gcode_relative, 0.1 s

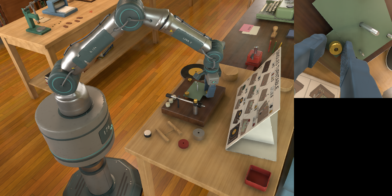R 639 217 74, -7 22 -97, -29 93 23, 29. Base. Camera 662 -810 876, -24 73 -63, 97 23 -10

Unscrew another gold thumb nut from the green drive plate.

G91 G1 X2.7 Y-0.6 Z0.0 A0.0 B0.1 C-12.7 S28.6
